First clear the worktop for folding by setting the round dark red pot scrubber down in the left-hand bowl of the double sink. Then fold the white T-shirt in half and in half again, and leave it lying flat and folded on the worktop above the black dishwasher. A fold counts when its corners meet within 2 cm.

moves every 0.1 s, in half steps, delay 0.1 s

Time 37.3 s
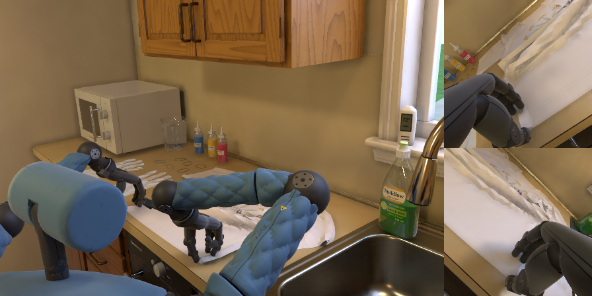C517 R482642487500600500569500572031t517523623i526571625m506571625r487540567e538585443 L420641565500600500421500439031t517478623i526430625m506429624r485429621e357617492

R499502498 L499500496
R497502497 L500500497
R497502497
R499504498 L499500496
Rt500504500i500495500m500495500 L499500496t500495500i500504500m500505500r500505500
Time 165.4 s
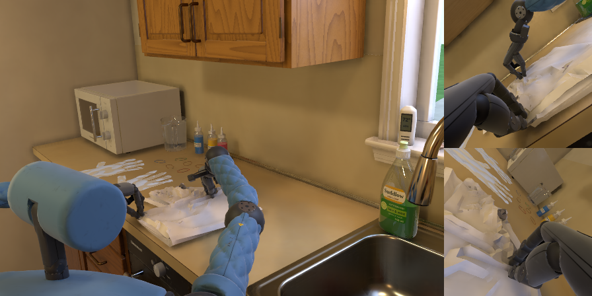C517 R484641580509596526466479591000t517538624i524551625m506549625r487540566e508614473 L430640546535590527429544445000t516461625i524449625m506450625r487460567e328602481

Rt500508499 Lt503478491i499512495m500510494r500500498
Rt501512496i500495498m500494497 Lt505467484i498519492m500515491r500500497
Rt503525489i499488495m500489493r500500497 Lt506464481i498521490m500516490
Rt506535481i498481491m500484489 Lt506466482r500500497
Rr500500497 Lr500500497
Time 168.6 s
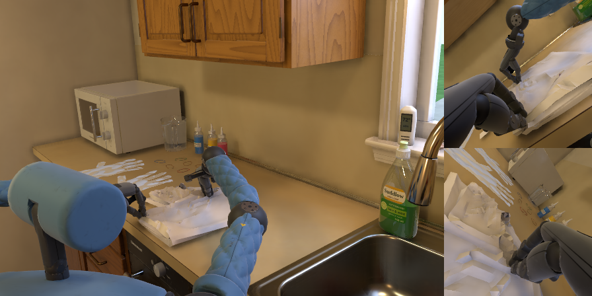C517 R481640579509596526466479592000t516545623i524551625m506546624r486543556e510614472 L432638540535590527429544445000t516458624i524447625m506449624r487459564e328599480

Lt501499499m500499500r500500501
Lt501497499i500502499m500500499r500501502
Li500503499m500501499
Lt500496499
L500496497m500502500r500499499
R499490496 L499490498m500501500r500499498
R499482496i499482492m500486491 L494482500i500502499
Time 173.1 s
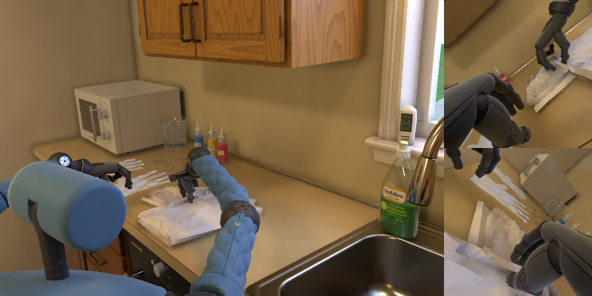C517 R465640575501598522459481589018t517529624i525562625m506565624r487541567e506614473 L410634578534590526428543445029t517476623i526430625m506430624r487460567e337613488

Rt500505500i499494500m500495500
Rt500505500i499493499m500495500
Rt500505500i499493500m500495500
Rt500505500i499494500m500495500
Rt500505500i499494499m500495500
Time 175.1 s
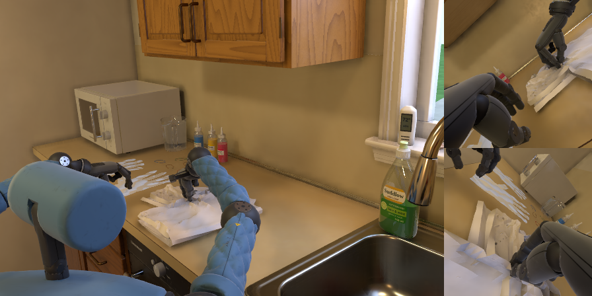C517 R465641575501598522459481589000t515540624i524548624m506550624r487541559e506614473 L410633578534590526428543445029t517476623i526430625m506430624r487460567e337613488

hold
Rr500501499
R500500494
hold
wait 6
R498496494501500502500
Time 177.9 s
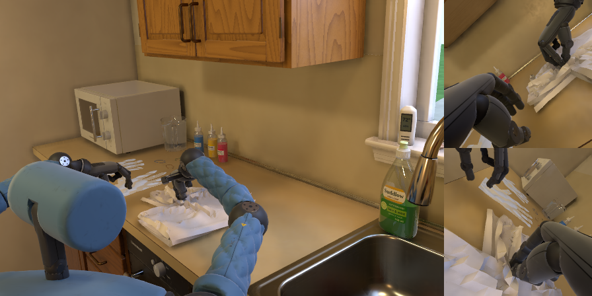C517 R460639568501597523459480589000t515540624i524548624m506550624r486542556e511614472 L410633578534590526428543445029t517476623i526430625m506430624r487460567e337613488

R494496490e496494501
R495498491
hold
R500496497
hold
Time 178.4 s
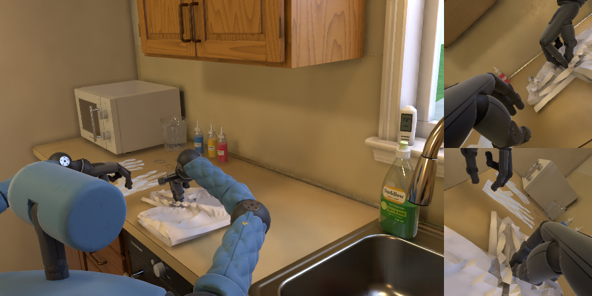C517 R459639567501597522459480589000t515540624i524548624m506550624r486542556e512613471 L410633578534590526428543445029t517476623i526430625m506430624r487460567e337613488

hold
hold
Rt506534483i499484492m500487491
Rt504520491i500495497m500497495r500499503
Rt502496498i501510501m500512499r500498508
Rt502482500i502519501m500516500r500499507
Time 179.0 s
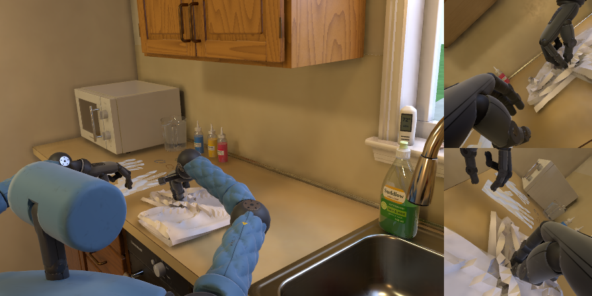C517 R459639567500597522459480589000t515542623i524551625m506553624r487542558e511613471 L410633578534590526428543445029t517476623i526430625m506430624r487460567e337613488

Rt502479500i502518500m500519501r500499506
Rt501483501i501515499m500512501r500500504
Rt500494500i501506499m500505500
Ri500502500m500500501
R502494496t500508500i500496500m500497500 L500496494
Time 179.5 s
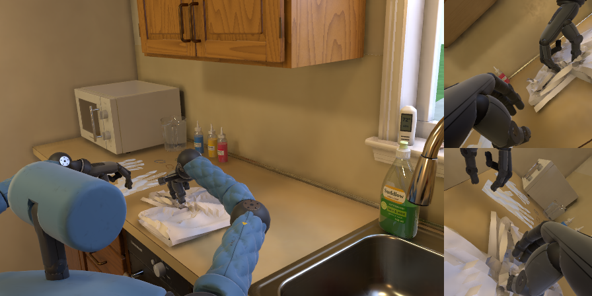C517 R459639567500597522459480589033t517522623i526571624m506571624r487541567e511613471 L410633578534590526428543445029t517476623i526430625m506430624r487460567e337613488

R500486494t500513500i499490500m500491500 L502494490
R501474492t500504500i500499500m500498500 L503490485t500501500i500499500m500499500
R501464486t500498500i500501500m500499500 L506486476
R502458477t500492500i500505500m500504500 L515484466t500502500i500498500m500498500
R502460459i500504500m500504500 L526484454t500502500
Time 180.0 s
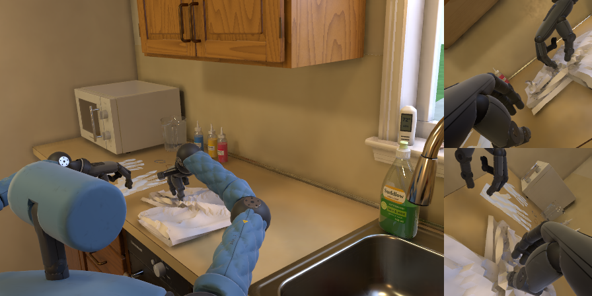C517 R459633565500597522459480589025t517527623i525568625m506568624r487541567e512610470 L412631573534590526428543445031t517477623i526429625m506429624r487460567e334611487

R503468439m500503500 L536488440t500504500i500497500m500497500
R505478422498502501500i500501500 L547488428m500497500e485468486
R503486411500504503500 L556492423503500500500t500504500i500497500m500497500e493458485
R503494402502506506500 L556494423i500497500m500497500e504456489
R503502402503508510500 L555500426t500503500i500497500m500497500
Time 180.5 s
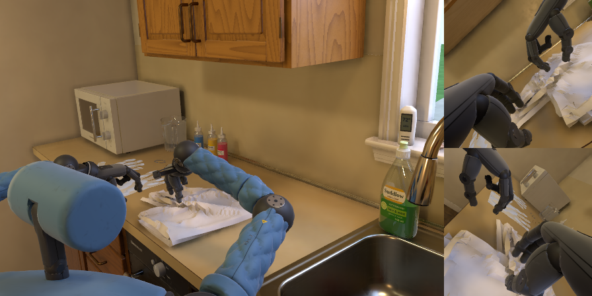C517 R460628544499597524462478590031t517523623i526570625m506571624r487541567e528607462 L425630556534590528428544446040t517482623i526425625m506425624r487460567e330601482

R503504408503512513500 L553500433t500503500i500497500m500497500
R504508418503512513500e547504465 L546502443
R502506438503510510500e532504476 L535502457
R500504457502508506500e518508487 L522500471i500499500m500499500
R499500480500504503500e507508496 L510498484
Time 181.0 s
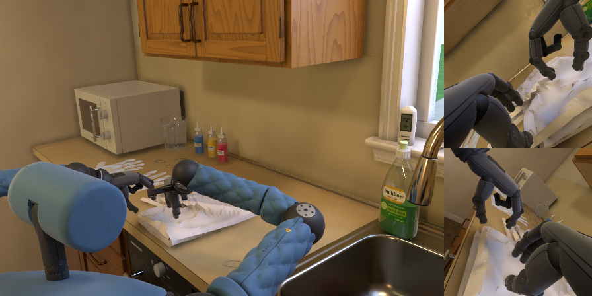C517 R460629526492596528472471592031t517523623i526570624m506571624r487541567e538608455 L435631543534590527428544446045t516484623i526422625m506422624r487460567e332594480

Re498502501
R499498498 L500498497
hold
hold
hold
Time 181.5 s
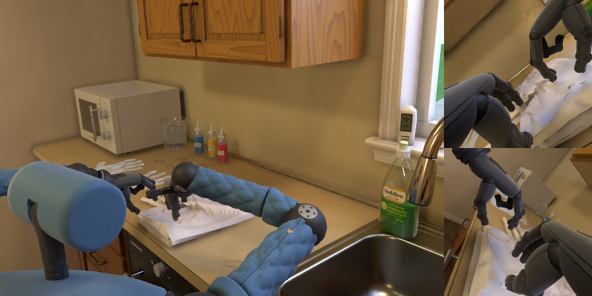C517 R460629525492596528473471592031t517523623i526570624m506571624r487541567e539609454 L436631542534590527428544446046t516484623i526422625m506421624r487460567e333593480

hold
R500498500
R498498501
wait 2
R499506496 L500506497499500498500
R500516494 L502514496
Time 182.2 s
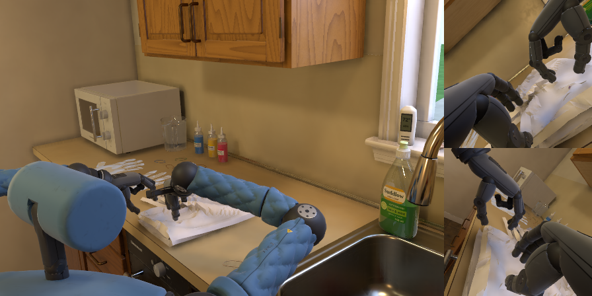C517 R460630525492596528473471592031t517523623i526570624m506571624r487541567e539609454 L436631542534590527428544446046t516484623i526422625m506421624r487460567e333593480

R499526496 L502522496497500500500e508506506
R499528496 L502522496
R499524496 L502520496
R500524497 L502520496
R500518497 L502516496
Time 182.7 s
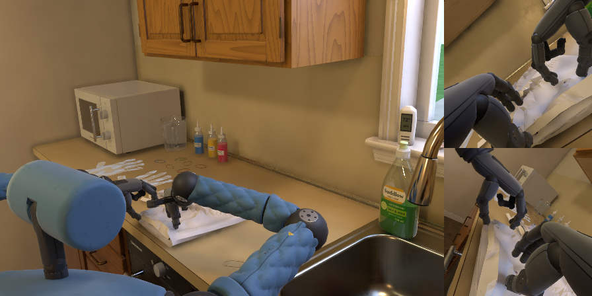C517 R460637524492596528473471592031t517523623i526570624m506571624r487541567e540613454 L437637542535590526428543445046t516484623i526422625m506421624r487460567e333596481

R500512497 L500510494
R500506497 L499504496
hold
L500498497
hold
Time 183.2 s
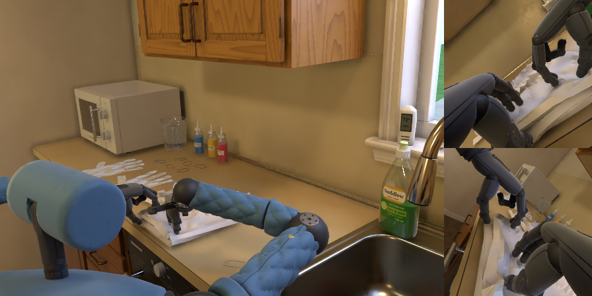C517 R460640524492596528473471592031t517524623i526570624m506571624r487541567e541614454 L437639542535590526429543445046t516484623i526422625m506421624r487460567e333597482

Rt500499500
Rt500499501
R497498497503498500500 L500500497503500500500
R499500496
Rt500499500 L500500497
Rt500498500 L500500497
R500502500
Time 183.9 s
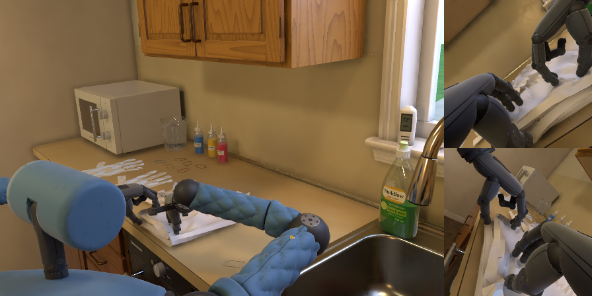C517 R460640524491595529473470591030t517524624i526570624m506571624r487541567e541614454 L437640542535590527429544445046t516484623i526422625m506421624r487460567e333597482

R502502499 L500500497
R503502495t500497500 L500502497
R506502492 Lt501501500
R509500489 L500502497
R511500488
R511502488t499495501 Lt500502501
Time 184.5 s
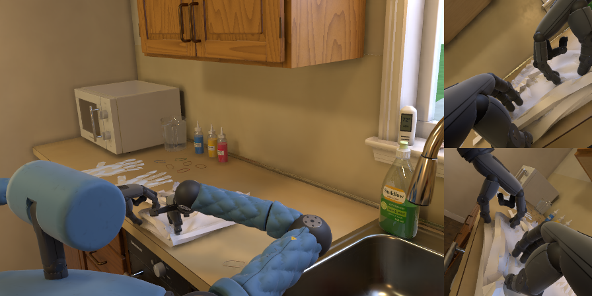C517 R461640523491595529473470591029t518525623i526570624m506571624r487541567e543615452 L437640542535590527428544445045t517484623i526422625m506421624r487460567e333597482

R511502488
R511502488t498494501 Lt500503501
R509502489
R509502489
R506504492t499494501 Lt500504500
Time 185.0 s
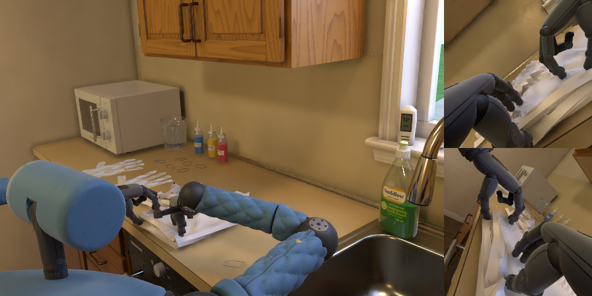C517 R464640520491595529473470591030t517524623i526570624m506571624r487541567e545615449 L437640542535590527428544445045t517483624i526422625m506421624r487460567e333597482

hold
hold
Rt499493501 Lt501504500
Lt501505500
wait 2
R500496497t499493500 L498498494
R500486497499500498500 L497490490t500505500
R502478499498500494500 L493480485498498501500
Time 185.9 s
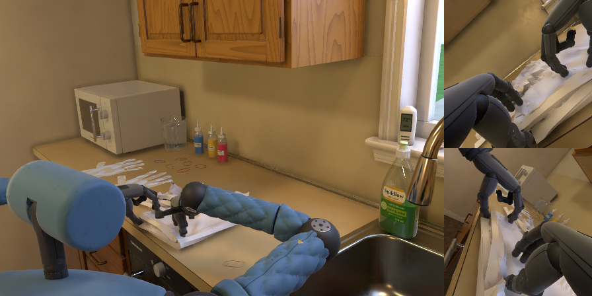C517 R465640520491595529473470591033t516521624i526570624m506571624r487541567e545615449 L437639541534590527428543445047t517485624i526422625m506421624r487460567e333597482

R500470500497500490500 L492472481t500501500
R498472501491498484500t501503500 L490478477498500504500t500498500
R498482504488498476500t501505500 L489490472495500507500t500497500
R498492507487496472500t501505500 L489496472495500507500
R498496507485496470500 L491498471495500507500
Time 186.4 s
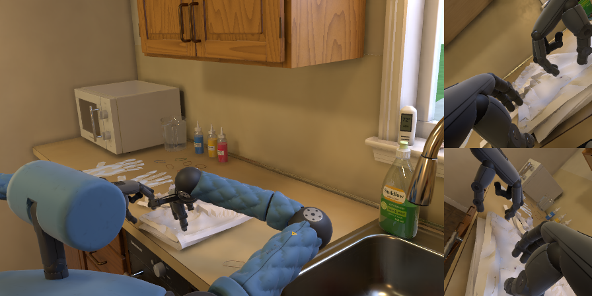C517 R465635521503597522469480593034t516520624i526570624m506571624r487541567e541609453 L435635537531592525428540444049t517487624i526422625m506421624r487460567e331594479

R498496507485498470500 L491498471495500507500
R497494505487498469500 L491498471495500507500
R498496504488496471500 L491500474495500507500
R500500506488498474500 L492502475495500507500
R501506504490498479500 L495510478495500504500
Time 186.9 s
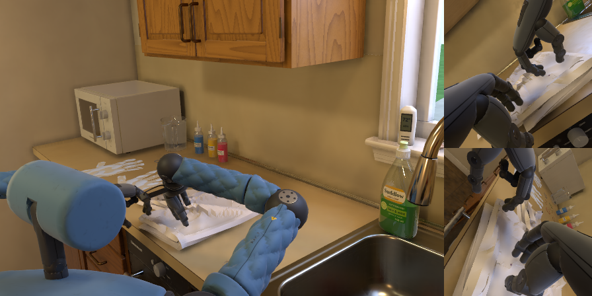C517 R466634523532594509463503593032t517522624i526570624m506571624r487541567e527600460 L432636529525595520425532442048t517486624i526422625m506421624r487460567e328591477

R498514501494498487500 L496520483497500503500e504502502
R500518500e492502507 L498530489e504506505
R502520499 L502532490
R500514497500500500500 L502526493
R500514497 L500520494
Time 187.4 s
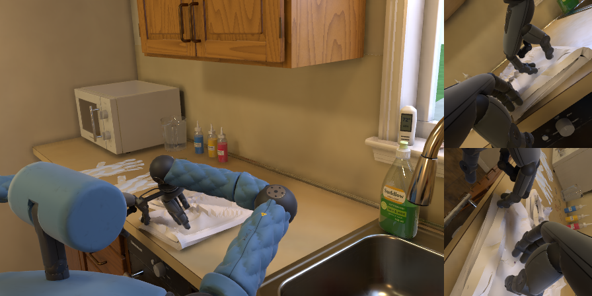C517 R466639523540592506463510592032t517522624i526570624m506571624r487541567e525601462 L431643526524595519425530441048t517486624i526422625m506421624r487460567e328593478

R499508498 L500510497
L500502497
L500500497498500501500
Ri500501500 L500500497
hold
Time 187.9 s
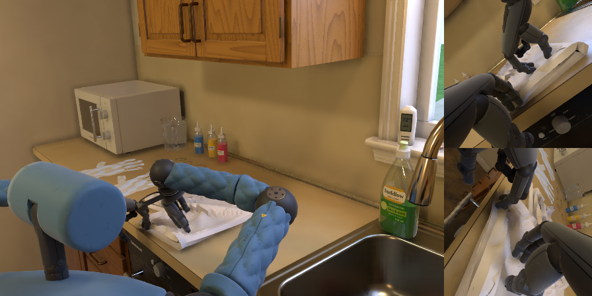C517 R466640523540592505463511592031t517522624i526570624m506571624r487541567e525601462 L431645525524595518425530441048t517486624i526421625m506421624r487460567e328593478

R500498497 Lm500501500
hold
Ri500501501
L500502497
Ri500501501
R502498496 Lm500502501
R505498493i500502500 Li500501500
R509498489
R511498488
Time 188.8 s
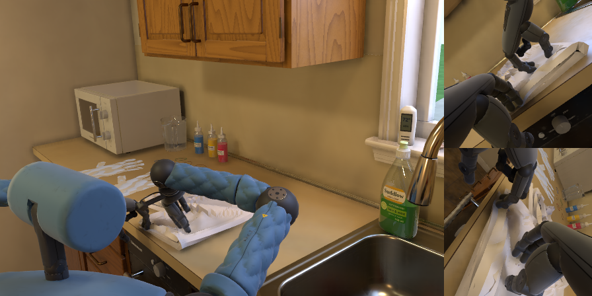C517 R467640522540592506463511592032t517523624i526572625m506571624r487541567e526601462 L431645525524595518425530441048t517486624i526421625m506421625r487460567e328593478

R511498488
R511500488i500498499 Lm500502499
R511500488
R511498488i500497499
R508498488 Lm500501500
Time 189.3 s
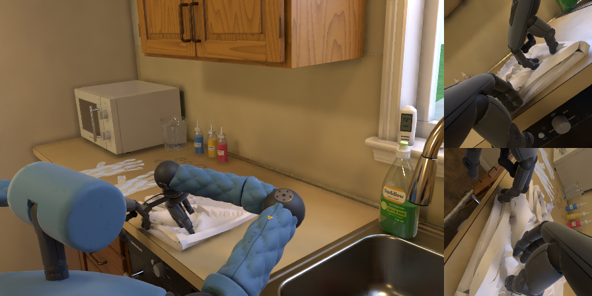C517 R470640520540592506463511592032t517523624i526572624m506571624r487541567e530602459 L431645525524595518425530441047t517486624i526422625m506422624r487460567e328594478

R507498489
Ri500498500
hold
hold
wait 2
R503486500
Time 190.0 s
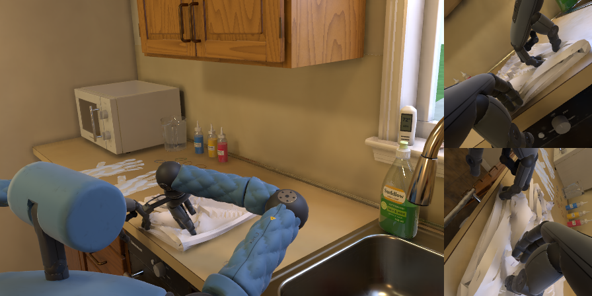C517 R471640518540592505463511592031t517523624i526570624m506571624r487541567e531602459 L431645525524595518425530441047t517486624i526422625m506422625r487460567e328594478

R507474502i500499501
R512462508
R521456516499500498500t500499500i500502500m500501500
R537458531496500495500
R555466545496500493500t500498500i500503500m500502500 Lm500501500
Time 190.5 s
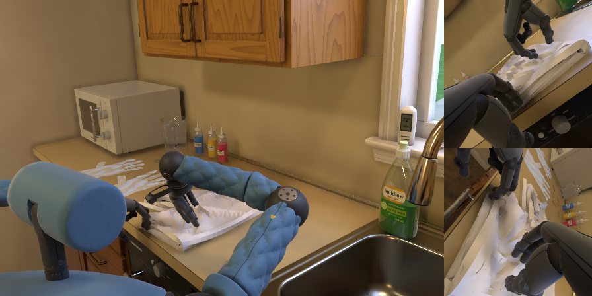C517 R475632522541591504463512592032t517522624i526570625m506571624r487541567e530599458 L431645525524595518425530441047t517486624i526422625m506422625r487460567e328593478

R568476555495500491500i500502500m500502500e496496501
R575484560493500492500e491496505
R579494561495498494500 Lm500501500
R582502562498498494500 Lm500501500
R580508560 Lm500501500
